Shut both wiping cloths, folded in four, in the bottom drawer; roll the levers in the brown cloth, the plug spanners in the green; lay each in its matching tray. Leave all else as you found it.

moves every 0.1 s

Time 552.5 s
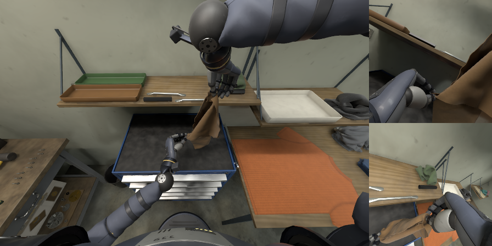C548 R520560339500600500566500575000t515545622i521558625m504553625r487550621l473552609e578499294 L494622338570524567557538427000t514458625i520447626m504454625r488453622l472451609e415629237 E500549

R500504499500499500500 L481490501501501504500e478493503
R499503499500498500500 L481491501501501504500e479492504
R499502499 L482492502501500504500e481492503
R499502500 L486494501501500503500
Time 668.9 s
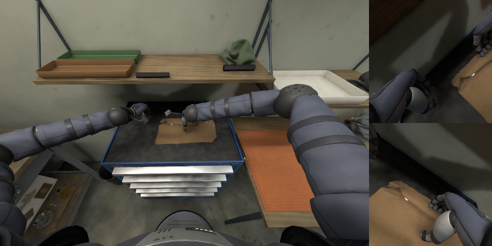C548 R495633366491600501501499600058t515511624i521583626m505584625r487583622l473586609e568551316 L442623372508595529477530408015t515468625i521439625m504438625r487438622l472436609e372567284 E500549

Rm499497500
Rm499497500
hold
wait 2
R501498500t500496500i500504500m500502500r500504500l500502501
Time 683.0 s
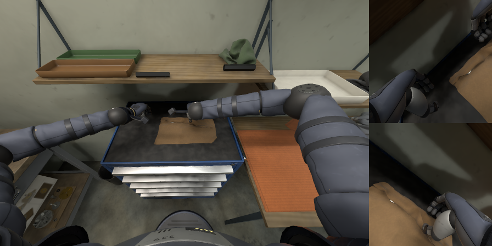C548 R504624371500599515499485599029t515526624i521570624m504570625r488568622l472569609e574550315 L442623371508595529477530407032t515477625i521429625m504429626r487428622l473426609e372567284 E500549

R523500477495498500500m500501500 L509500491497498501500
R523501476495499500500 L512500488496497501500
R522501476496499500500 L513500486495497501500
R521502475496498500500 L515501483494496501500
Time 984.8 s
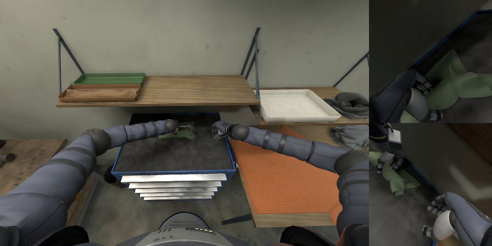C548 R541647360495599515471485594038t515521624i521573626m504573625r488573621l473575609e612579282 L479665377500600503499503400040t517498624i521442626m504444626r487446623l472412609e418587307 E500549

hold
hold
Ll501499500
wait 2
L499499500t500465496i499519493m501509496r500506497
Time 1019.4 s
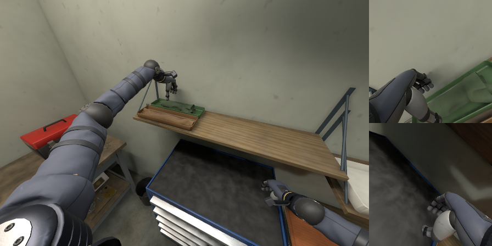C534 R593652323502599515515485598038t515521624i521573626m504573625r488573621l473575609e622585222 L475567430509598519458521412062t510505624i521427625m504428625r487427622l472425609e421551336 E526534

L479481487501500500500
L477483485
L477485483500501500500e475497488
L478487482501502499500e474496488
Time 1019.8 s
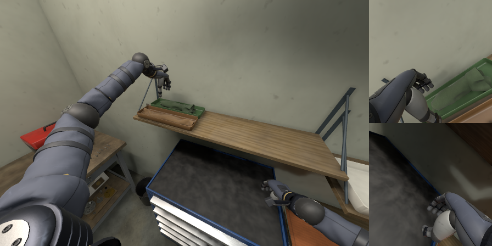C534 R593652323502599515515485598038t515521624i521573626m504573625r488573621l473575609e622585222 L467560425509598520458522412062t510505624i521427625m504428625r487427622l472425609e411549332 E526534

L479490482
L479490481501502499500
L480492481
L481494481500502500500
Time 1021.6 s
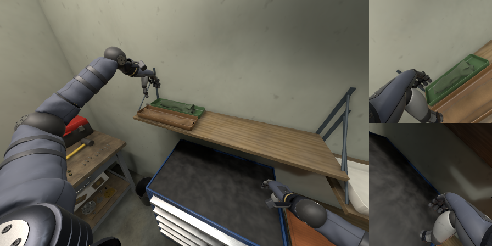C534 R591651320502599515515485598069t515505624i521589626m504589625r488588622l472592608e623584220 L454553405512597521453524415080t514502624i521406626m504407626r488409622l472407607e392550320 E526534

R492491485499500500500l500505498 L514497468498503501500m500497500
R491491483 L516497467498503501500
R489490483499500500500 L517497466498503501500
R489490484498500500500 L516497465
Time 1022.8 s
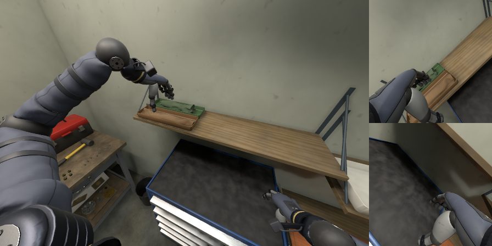C534 R579639301502599510515489598083t515498624i521596626m504596625r488596622l472597606e625579209 L474549361509599514442517420083t515503624i521404625m504404625r488404622l473405607e388548316 E526534

R497498496e502495499 L510497478499502500500
R499499498 L508498484499502500500
L504499491
hold
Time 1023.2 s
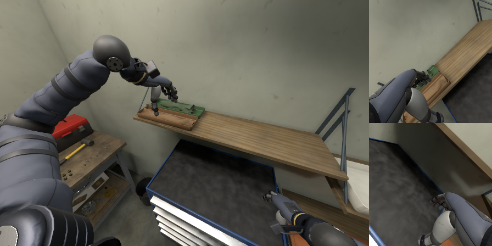C534 R578639299502599510515490598083t515498624i521596626m504596625r488596622l472597606e626578209 L477549353510599513440516421083t515503624i521404625m504404625r488404622l473405607e389547317 E526534

L500500500
hold
hold
E491508
E468531
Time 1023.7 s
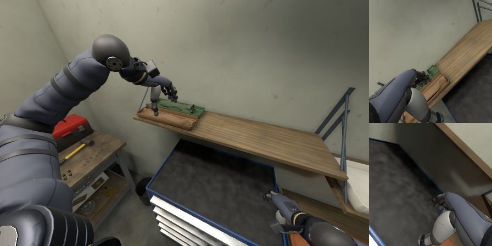C535 R578639300502599510514490598083t515498624i521596626m504596625r488596622l472597606e626578210 L476549353509599513441516421083t515503624i521404625m504404625r488404622l473405607e389546317 E525535

E441558
E425575
E431569
E455545
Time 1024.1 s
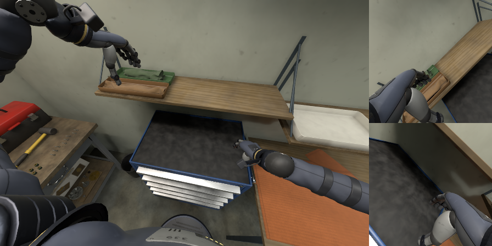C550 R556633323499599510488490599083t515498624i521596626m504596625r488596622l472597606e626573249 L444543348506599515464516408083t515503624i521404625m504404625r488404622l473405607e369541289 E510550

hold
hold
hold
hold
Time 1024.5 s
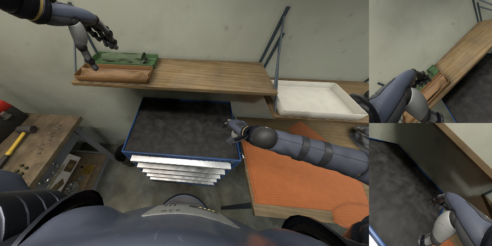C554 R549632329498599510480490597083t515498624i521596626m504596625r488596622l472597606e624571260 L435542345505599515471516406083t515503624i521404625m504404625r488404622l473405607e365540281 E506554

hold
hold
hold
hold
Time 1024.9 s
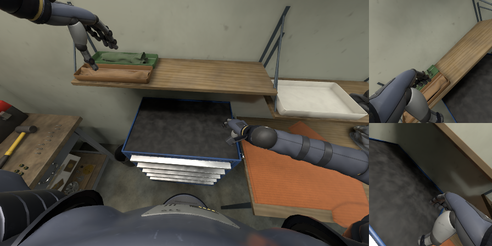C554 R549632329498599510480490597083t515498624i521596626m504596625r488596622l472597606e624571260 L435542345505599515471516406083t515503624i521404625m504404625r488404622l473405607e365540280 E506554

hold
hold
hold
hold
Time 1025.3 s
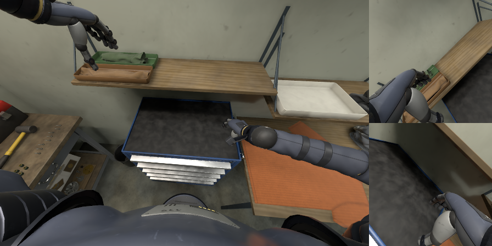C554 R549632329498599510480490597083t515498624i521596626m504596625r488596622l472597606e624571260 L435542345505599515471516406083t515503624i521404625m504404625r488404622l473405607e365540281 E506554

done
